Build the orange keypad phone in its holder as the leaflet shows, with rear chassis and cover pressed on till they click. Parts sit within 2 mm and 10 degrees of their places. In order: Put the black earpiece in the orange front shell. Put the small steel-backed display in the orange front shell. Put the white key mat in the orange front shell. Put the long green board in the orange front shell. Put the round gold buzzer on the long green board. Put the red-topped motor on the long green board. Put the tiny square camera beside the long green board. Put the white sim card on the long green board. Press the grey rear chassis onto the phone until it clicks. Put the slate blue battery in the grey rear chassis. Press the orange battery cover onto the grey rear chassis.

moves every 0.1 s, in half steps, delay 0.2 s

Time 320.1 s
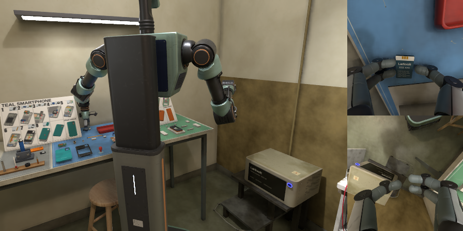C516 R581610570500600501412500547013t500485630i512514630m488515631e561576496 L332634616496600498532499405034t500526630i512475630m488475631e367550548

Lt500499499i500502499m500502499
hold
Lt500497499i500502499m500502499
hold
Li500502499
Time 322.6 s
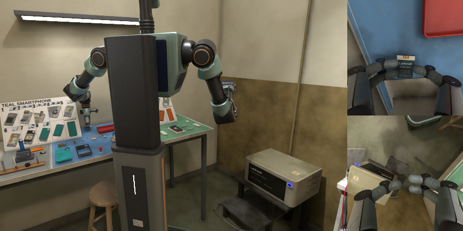C516 R581610570500600501412500547013t500485630i512514630m488515631e561576496 L336627613496600498539499408027t500523629i512479630m488479631e360549540

L578490429501472496500
L579492435501470496500
L578496440501468496500
L577500438501468494500
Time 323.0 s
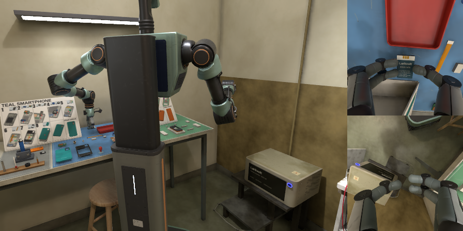C516 R581610570500600501412500547013t500485630i512514630m488515631e561576496 L351624597497600498556500417027t500523629i512479630m488479631e348537526

L580502439501466496500
L580500443501466496500
L585502445502464498500
L581506447500464498500
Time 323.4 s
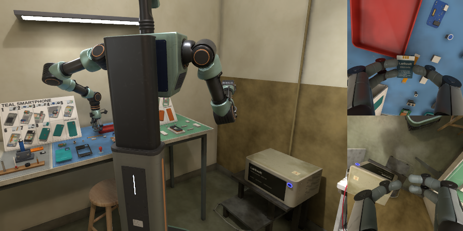C516 R581610570500600501412500547013t500485630i512514630m488515631e561576496 L368625585500600499573499432027t500523629i512479630m488479631e343524525

L581508447500464498500
L581506445500464498500
L583504445500464500500
L585502448500464500500
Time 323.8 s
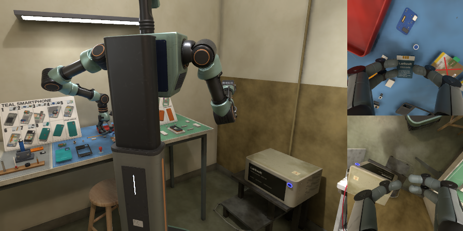C516 R581610570500600501412500547013t500485630i512514630m488515631e561576496 L383626576501600500586499450027t500523629i512479630m488479631e343530520

L576500454500468500500
L564500458500472500500
L549500466498478500500
L535498478498484500500
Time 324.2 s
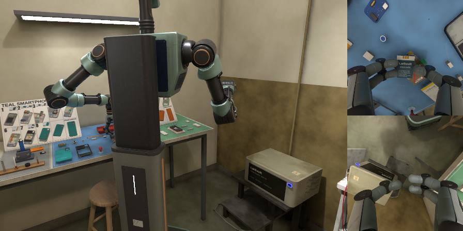C516 R581610570500600501412500547013t500485630i512514630m488515631e561576496 L400627566501600500596499472027t500523629i512479630m488479631e352550506

L521498489500490500500
hold
hold
hold
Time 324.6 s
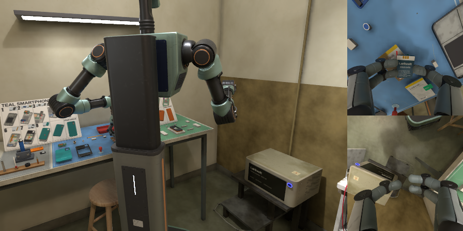C516 R581610570500600501412500547013t500485630i512514630m488515631e561576496 L409627561501600500599499485027t500523629i512479630m488479631e362560499

hold
hold
L498500498
hold
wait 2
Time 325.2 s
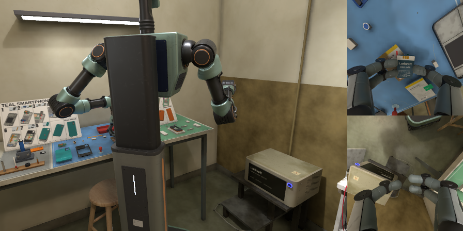C516 R581610570500600501412500547013t500485630i512514630m488515631e561576496 L408627561501600500599499485027t500523629i512479630m488479631e362560498

B500500498
B500499488
B500498472
B500497455
B500497442
L502498498 B500496431
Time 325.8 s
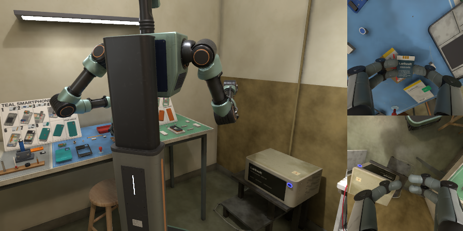C516 R585610566500600501414500550013t500485630i512514630m488515631e562576493 L411628563502600500598498481027t500523629i512479630m488479631e363560502

B500496427
B500496426
B500496432
B500496441
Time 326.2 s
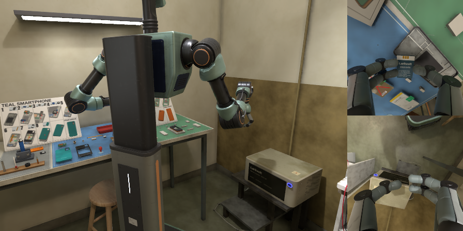C516 R599610547500600501422500563013t500485630i512514630m488515631e566576475 L427628571501600500594499466027t500523629i512479630m488479631e371560521

B500497456
B500498470
hold
hold
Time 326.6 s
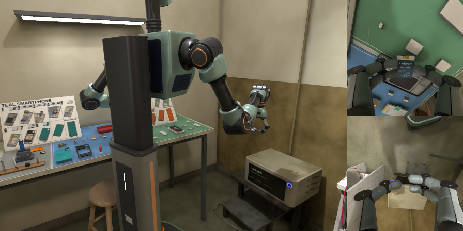C516 R613610519500600501436500577013t500485630i512514630m488515631e566576459 L449628577501600499586499449027t500523629i512479630m488479631e382560536

hold
hold
hold
hold
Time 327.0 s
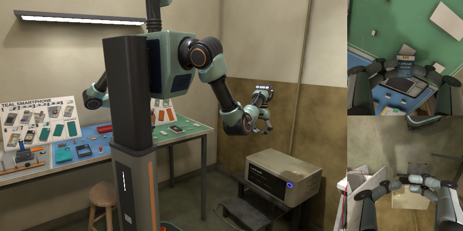C516 R614610516501600501438500578013t500485630i512514630m488515631e566576456 L451628577501600499585499447027t500523629i512479630m488479631e384560538

L513498504500492500500
L526496510500484500500
L541494518500474500500
L550492523500468502500
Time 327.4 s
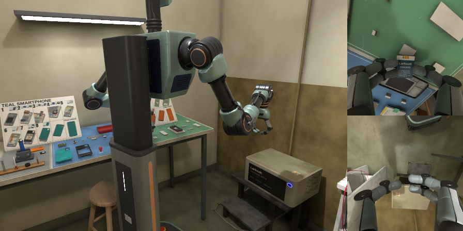C516 R614610516501600501438500578013t500485630i512514630m488515631e566576457 L452628577501600499586499448027t500523629i512479630m488479631e385561538

L554492522500466502500
L556492522500464502500
L556494522500464502500
L556494524500464500500
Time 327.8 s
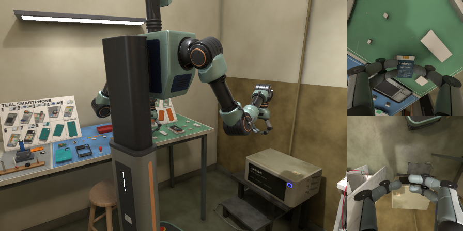C516 R614610516501600501438500578013t500485630i512514630m488515631e566576457 L462627582501600499594499467027t500523629i512479630m488479631e400573535

L554496524500466500500
L554498524502464500500
L554498522502464502500
L556496522500464502500
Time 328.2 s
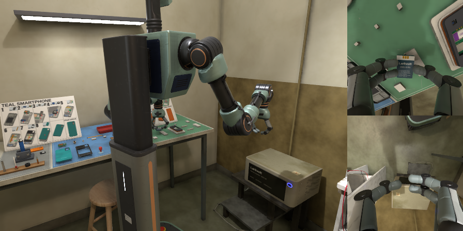C516 R614610516501600501438500578013t500485630i512514630m488515631e566576457 L474626587500600499600500492027t500523629i512479630m488479631e417580535

L556496522500466502500
L554498520500466500500
L553498518500466500500
L553498518500464500500
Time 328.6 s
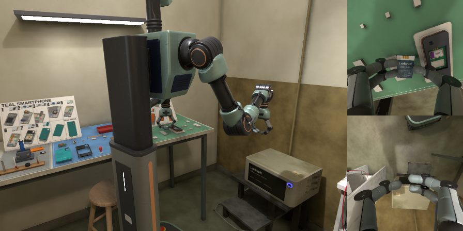C516 R614610516501600501438500578013t500485630i512514630m488515631e566576456 L486626592499600499598501518027t500523629i512479630m488479631e434583537

L547498517502468500500
L537500517502474500500
L526502512500480500500
L518502509500486500500
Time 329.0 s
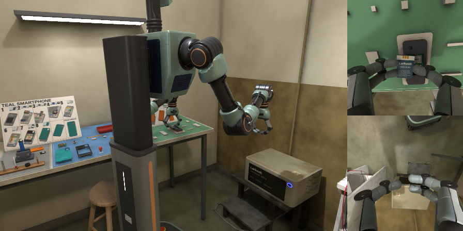C516 R614610516501600501438500578013t500485630i512514630m488515631e566576456 L497626597499600499591501541027t500523629i512479630m488479631e446582539

L509502505500492500500
hold
hold
hold
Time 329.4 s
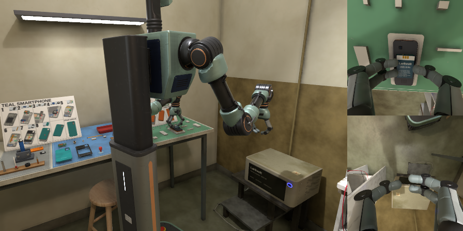C516 R614610516501600501438500578013t500485630i512514630m488515631e566576456 L502627599499600498586502551027t500523629i512479630m488479631e451582541

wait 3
L497500496
hold
L497502496
L495502497
hold
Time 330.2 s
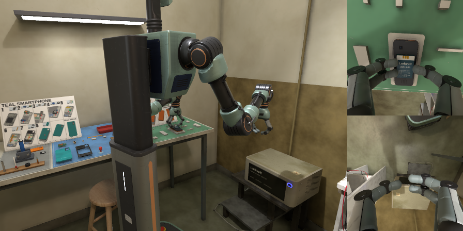C516 R614610516501600501438500578013t500485630i512514630m488515631e566576456 L502627599499600499586502551027t500523629i512479630m488479631e451582541

hold
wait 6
L500498500
hold
hold
